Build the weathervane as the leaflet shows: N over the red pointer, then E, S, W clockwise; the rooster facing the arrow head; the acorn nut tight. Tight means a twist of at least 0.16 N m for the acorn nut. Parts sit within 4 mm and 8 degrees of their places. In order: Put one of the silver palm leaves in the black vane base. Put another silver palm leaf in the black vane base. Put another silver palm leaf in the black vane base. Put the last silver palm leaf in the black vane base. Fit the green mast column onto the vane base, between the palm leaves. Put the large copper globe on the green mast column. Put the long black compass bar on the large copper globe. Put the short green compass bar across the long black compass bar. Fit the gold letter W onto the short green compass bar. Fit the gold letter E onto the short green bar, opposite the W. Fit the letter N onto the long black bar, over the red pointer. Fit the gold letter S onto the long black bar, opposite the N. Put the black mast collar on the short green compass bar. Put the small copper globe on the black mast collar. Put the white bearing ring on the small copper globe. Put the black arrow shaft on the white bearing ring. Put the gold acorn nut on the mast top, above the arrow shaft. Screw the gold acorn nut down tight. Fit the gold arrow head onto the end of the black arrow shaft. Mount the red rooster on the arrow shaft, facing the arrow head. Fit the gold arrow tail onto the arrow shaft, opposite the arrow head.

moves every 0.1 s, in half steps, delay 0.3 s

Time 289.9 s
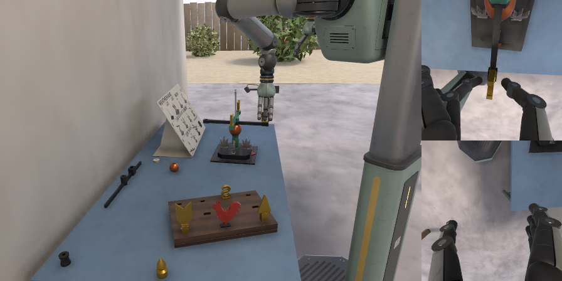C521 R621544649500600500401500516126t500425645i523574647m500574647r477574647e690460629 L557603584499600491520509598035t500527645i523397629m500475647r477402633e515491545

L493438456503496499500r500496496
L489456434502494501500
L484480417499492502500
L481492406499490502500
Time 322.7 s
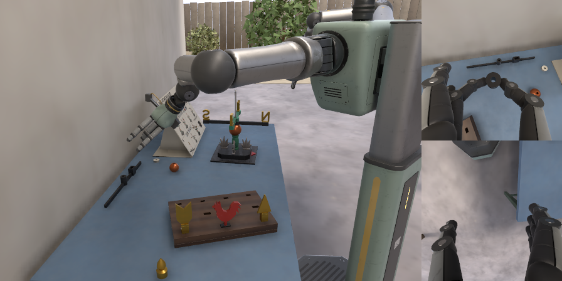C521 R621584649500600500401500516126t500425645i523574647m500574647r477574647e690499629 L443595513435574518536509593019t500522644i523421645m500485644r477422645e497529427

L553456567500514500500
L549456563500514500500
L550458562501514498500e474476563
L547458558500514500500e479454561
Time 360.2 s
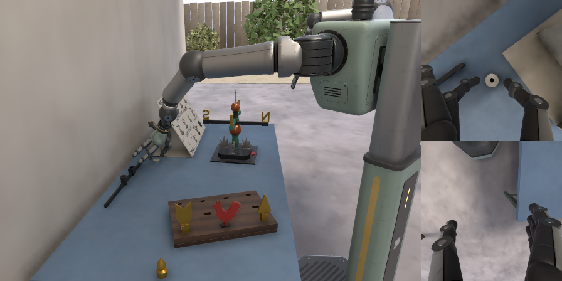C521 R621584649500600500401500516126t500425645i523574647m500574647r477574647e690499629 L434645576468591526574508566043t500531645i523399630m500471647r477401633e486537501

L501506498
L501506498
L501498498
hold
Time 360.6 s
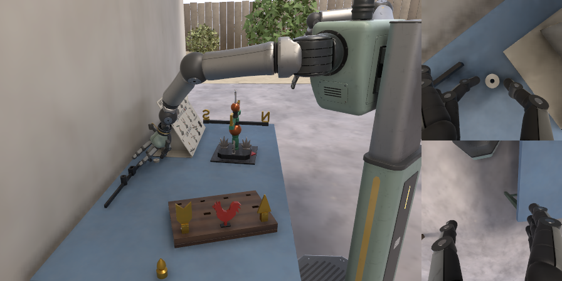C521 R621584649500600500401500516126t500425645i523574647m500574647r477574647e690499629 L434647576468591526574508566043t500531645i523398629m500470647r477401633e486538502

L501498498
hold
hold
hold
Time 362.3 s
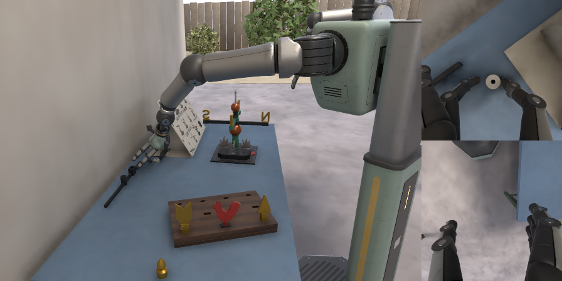C521 R621584649500600500401500516126t500425645i523574647m500574647r477574647e690499629 L433648575471591529575502567037t500527644i523398629m500472647r477397629e486539500

Lt500503501m500501500
Lt500497500m500504500
L504502499t500495500m500505500
Lm500505500
L501500496t500496500m500505500
Lt500495500m500505500
Lm500505500
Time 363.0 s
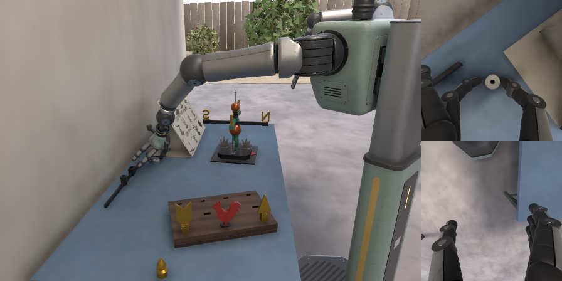C521 R621584649500600500401500517126t500425645i523574647m500574647r477574647e690499629 L434648576471591529575502567031t500525645i523398629m500476647r477397629e486539500

L501500498t500495500m500505500
Lt500499499m500502499
Lt500495498i500502502m500508497r500502502
Lt500491497i500505504m500514494r500506505
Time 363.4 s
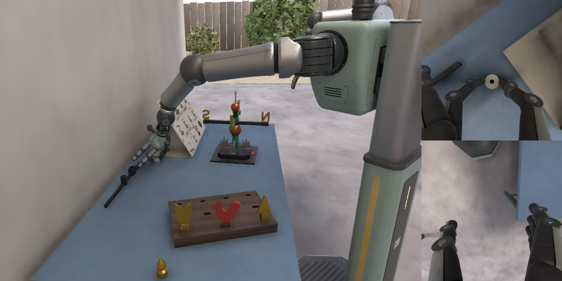C521 R621584649500600500401500516126t500425645i523574647m500574647r477574647e690499629 L433648576471591529575502567023t500522645i523398629m500481647r477397629e486539500

Lt500490497i500506505m500514495r500506505
Lt500495499i500506505m500506498r500506505
Li500506505r500506504
Li500507505r500504503
Li500504503
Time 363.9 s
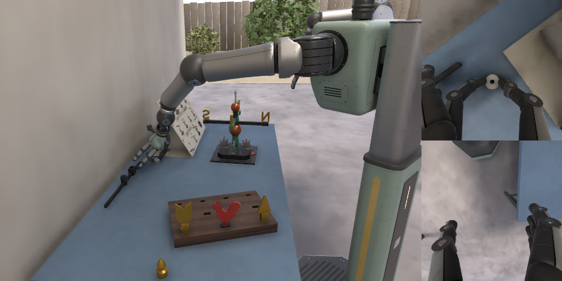C521 R621584649500600500401500516126t500425645i523574647m500574647r477574647e690499629 L433648576471591529575503567020t500521644i523403634m500483646r477403634e486539500

Lr500502501
hold
L501498498
L503494497
L503488499
L501484498i500501500m500506498r500501501
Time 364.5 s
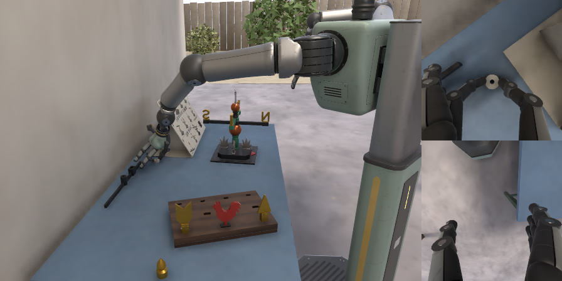C521 R621584649500600500401500516126t500425645i523574647m500574647r477574647e690499629 L433648576471591529575503567021t500521645i523409638m500482646r477409638e486539500

L501488498t500496499i500502501m500505499r500503502
Li500503502r500505503
Lt500502501i500493495m500495502r500493495
Lt500500502i500487490m500497503r500486489
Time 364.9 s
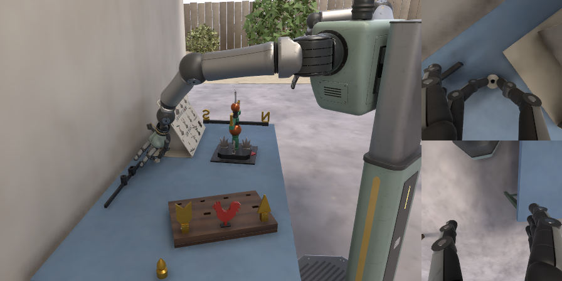C521 R621584649500600500401500516126t500425645i523574647m500574647r477574647e690499629 L433646575471591529575503567012t500517644i523410639m500488644r477409638e485537499

Lt500498501m500500502
Lr500492494
Lt500495500m500505500
Lt500496500m500505500
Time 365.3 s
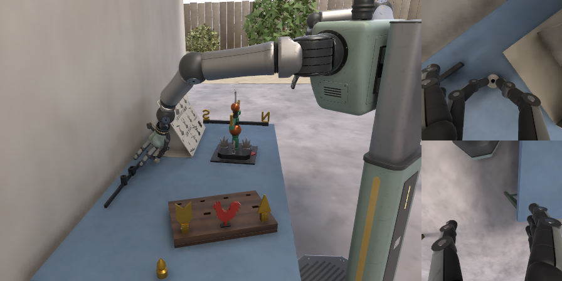C521 R621584649500600500401500516126t500425645i523574647m500574647r477574647e690499629 L434646576471591529575503567013t500517645i523402633m500486646r477403633e485537499

Lt500496500m500505500
Lt500496500m500505500
L501496498t500503500m500494500
L501490498t500507500m500491500
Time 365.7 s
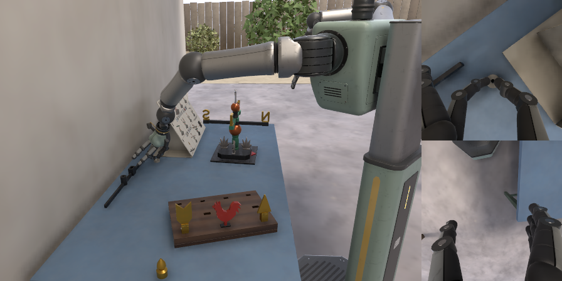C521 R621584649500600500401500516126t500425645i523574647m500574647r477574647e690499629 L434646576471591529575503567003t500512645i523398629m500491647r477397629e485537499

L501484498m500491500
L501480498
L501482496
hold
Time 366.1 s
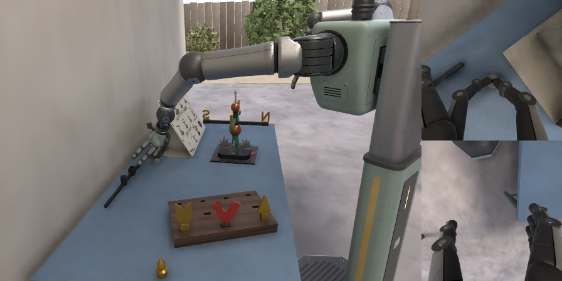C521 R621584649500600500401500516126t500425645i523574647m500574647r477574647e690499629 L433645576471591529575503566009t500514645i523398629m500488646r477397629e485536499

hold
hold
Lt500502501m500498501
Lt500515505m500485504
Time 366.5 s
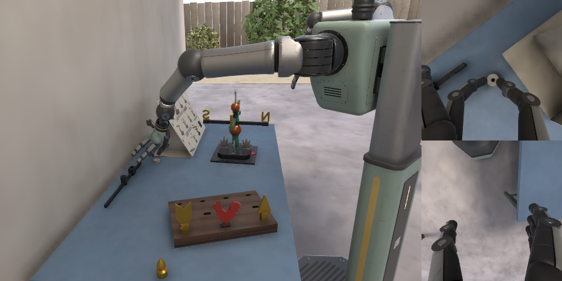C521 R621584649500600500401500516126t500425645i523574647m500574647r477574647e690499629 L433642575471591529575503567016t500518645i523398629m500484647r477397629e484535498

Lt500535506m500465505
Lt500551500m500452500
Lt500545496m500457496
hold
hold
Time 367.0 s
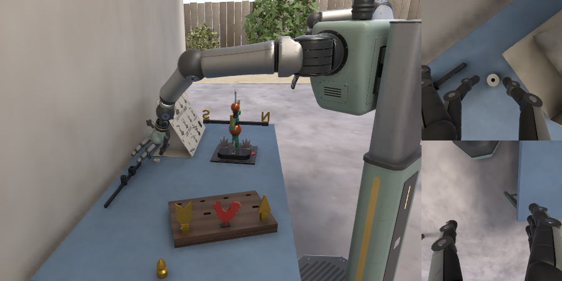C521 R621584649500600500401500516126t500425645i523574647m500574647r477574647e690499629 L433642575471591529575503567075t500546651i523398629m500453652r477397629e484535498

Lt500507497
Lm500498499
Lt500499499m500502499
L503498499498500499500t500496500m500504500
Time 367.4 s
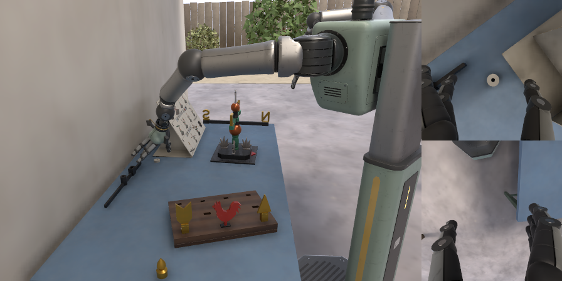C521 R621584649500600500401500516126t500425645i523574647m500574647r477574647e690499629 L433642575471591529575503567126t500574646i523398629m500427647r477397629e484535498

L503498499497500497500t500493500m500507500
L500498500497502497500t500491500m500508500
L500498500495502496500t500490500m500510500
L502498501493502496500t500491499m500510499
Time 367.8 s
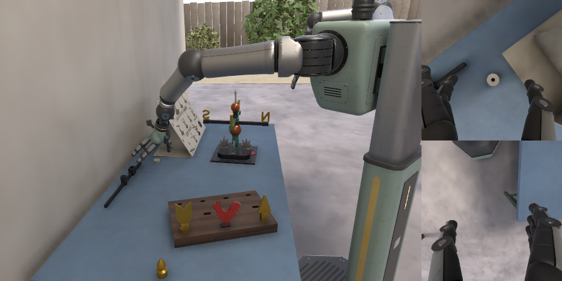C521 R621584649500600500401500516126t500425645i523574647m500574647r477574647e690499629 L434642575472592528575503566121t500570645i523398629m500431647r477397629e485535499

L500498500493502496500t500493499m500510499
L500498500493502496500t500494500m500509500
L502498501493500496500t500494500m500509500
L502498501493500496500t500493500m500506500
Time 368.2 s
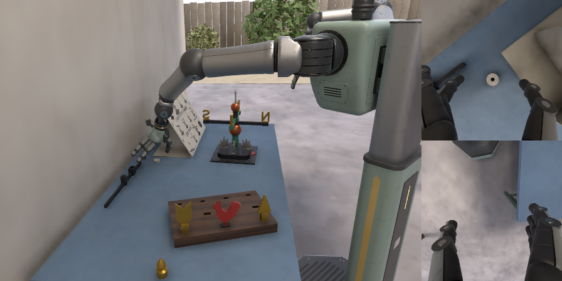C521 R621584649500600500401500516126t500425645i523574647m500574647r477574647e690499629 L433642576475594524576503565098t500560645i523398629m500444647r477397629e486535503

L502502501493502496500t500492500m500506500
L500506500493502496500t500491500m500505499
L499508497494500494500t500492498m500507495
L501510498494500494500t500492495m500509490
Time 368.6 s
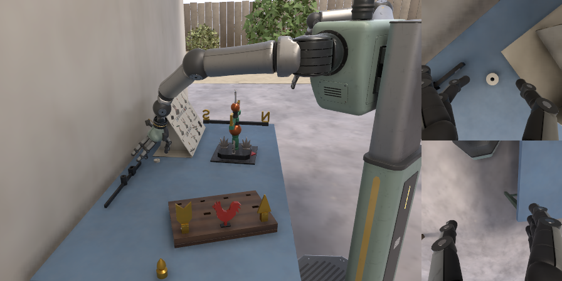C521 R621584649500600500401500516126t500425645i523574647m500574647r477574647e690499629 L433643576479596519577504564083t500553645i523398629m500453646r477397629e488536509

L502510501495500496500t500492493m500510487
L502506501496500499500t500493491m500510489
Lt500492489m500504494
Lt500491490m500503497
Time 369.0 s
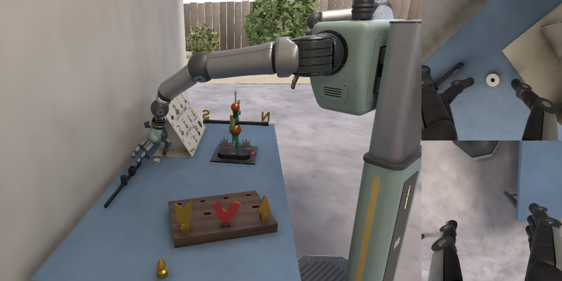C521 R621584649500600500401500516126t500425645i523574647m500574647r477574647e690499629 L433645577483597515577504564061t500543641i523398629m500464637r477397629e492540516

L501498496t500492493m500503499
Lt500497502
Lt500503507i500505504m500507498r500503503
Lt500505503i500499500m500501500r500501500
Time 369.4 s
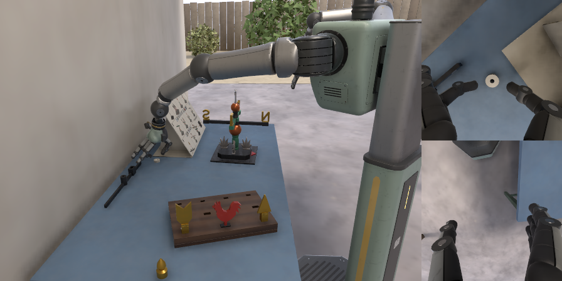C521 R621584649500600500401500516126t500425645i523574647m500574647r477574647e690499629 L433646577483598514577505564044t500532629i523398629m500470631r477397629e492540517

Lt500500497r500500499
L503498497501500498500t500497495r500498498
L503500497t500496497
L501504496t500497499
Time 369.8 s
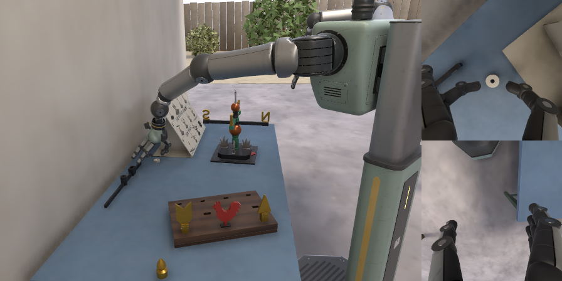C521 R621584649500600500401500516126t500425645i523574647m500574647r477574647e690499629 L433646577483598514577505564043t500534632i523398630m500473630r477399631e492540517

L501506496501500498500
L501508496
L502510494503498499500
L504510495
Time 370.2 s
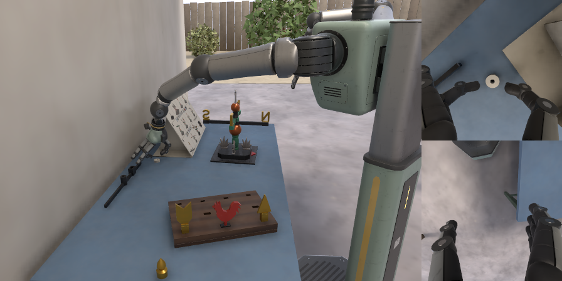C521 R621584649500600500401500516126t500425645i523574647m500574647r477574647e690499629 L433647576484598514577503564040t500530629i523397629m500473630r477397629e493542518

L501510496503500499500
L501508498
L501504496501500498500
L504502495501500498500
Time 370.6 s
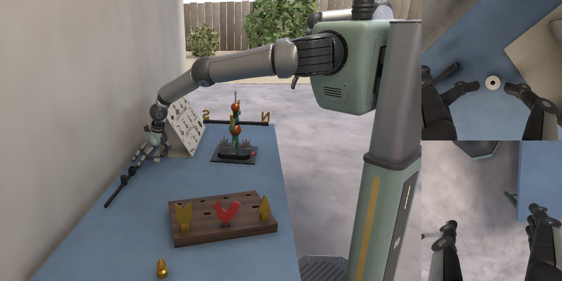C521 R621584649500600500401500516126t500425645i523574647m500574647r477574647e690499629 L433649576485598515577502564040t500530629i523397629m500473630r477397629e494544518

hold
hold
hold
hold
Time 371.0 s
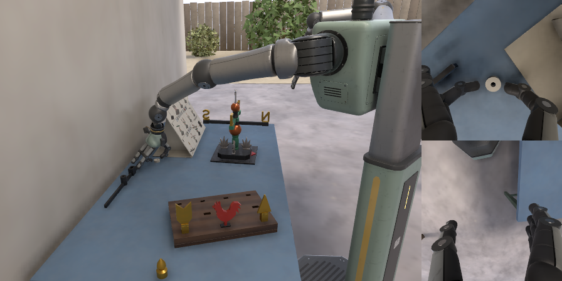C521 R621584649500600500401500516126t500425645i523574647m500574647r477574647e690499629 L433651576486598515577501564040t500530629i523397629m500473630r477397629e494545518

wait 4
L503498497
L503500497
hold
L503500497
L503500497
L503502497
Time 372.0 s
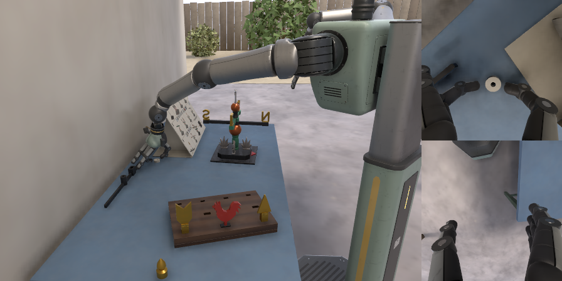C521 R621584649500600500401500516126t500425645i523574647m500574647r477574647e690499629 L433651576486598515577501564040t500530629i523397629m500473630r477397629e494546518

hold
L503500497
hold
hold
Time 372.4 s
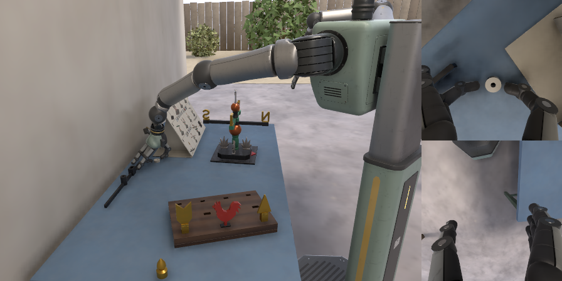C521 R621584649500600500401500516126t500425645i523574647m500574647r477574647e690499629 L433651576486598515577500564040t500530629i523397629m500473630r477397629e495546519

hold
L501500498
L500502500
hold
L503500497
L504502495
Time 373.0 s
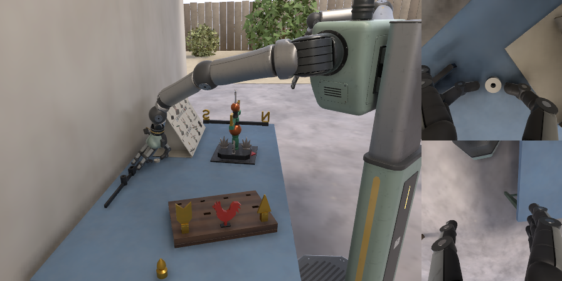C521 R621584649500600500401500516126t500425645i523574647m500574647r477574647e690499629 L433652576487598515577500564040t500530629i523397629m500473630r477397629e496547520

hold
L501502496t500499500
Lr500501501
hold
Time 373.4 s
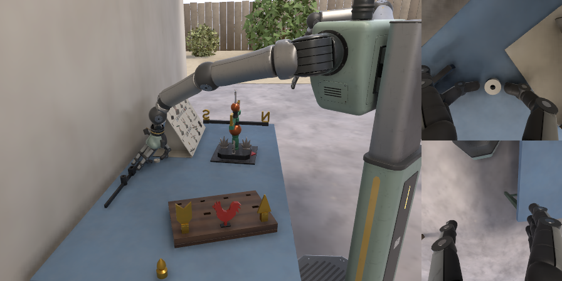C521 R621584649500600500401500516126t500425645i523574647m500574647r477574647e690499629 L433652576486598515577501564040t500530629i523397629m500473630r477397628e496548520

L503500497
hold
hold
Lr500502502
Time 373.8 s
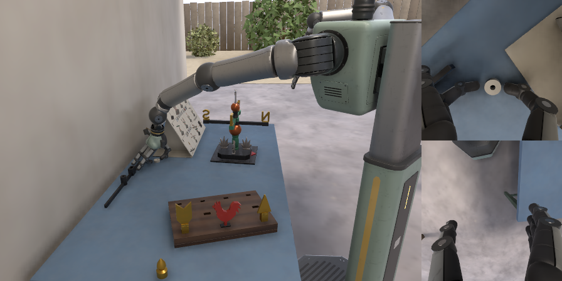C521 R621584649500600500401500517126t500425645i523574647m500574647r477574647e690499629 L433652577486598515577501564039t500529629i523397629m500473630r477397628e496548521

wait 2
Lt500498500m500502500r500501501
Lt500495500m500505500
hold
Lm500505500
Lt500497500m500505500
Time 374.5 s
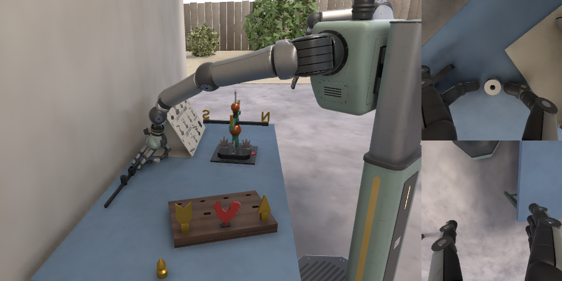C521 R621584649500600500401500516126t500425645i523574647m500574647r477574647e690499629 L433652577486598515577501564036t500528629i523397629m500474630r477397629e496548521

Lm500505500
Lt500497500m500505500
Lt500497500m500505500
L502500494t500501500m500501500
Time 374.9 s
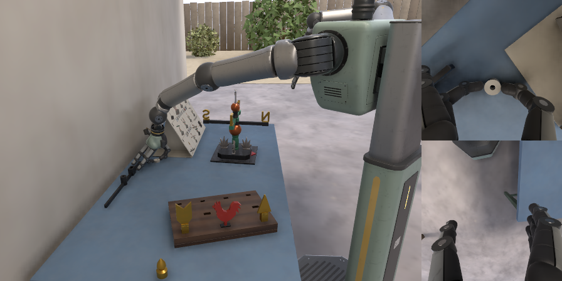C521 R621584649500600500401500516126t500425645i523574647m500574647r477574647e690499629 L433652577486598515577501564026t500524629i523397629m500480630r477397629e496548521

Lt500499499i500504503m500504498r500503502
Lt500497498i500506505m500506496r500507506
L503500497i500506505r500506505
Lt500495498i500506505m500507497r500506505
Li500506505m500506498r500506505
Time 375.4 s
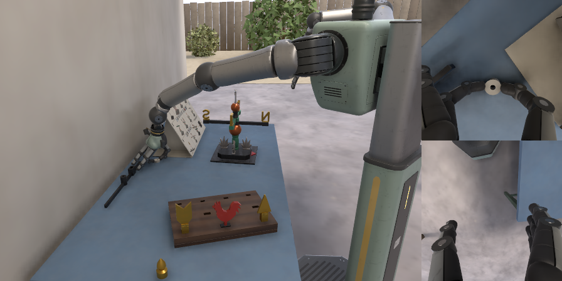C521 R621584649500600500401500516126t500425645i523574647m500574647r477574647e690499629 L433652576486598515577501564024t500524629i523400631m500482630r477397629e496548520

Li500507505r500506505
Li500507504
Li500507504r500506505
Li500507504r500506505
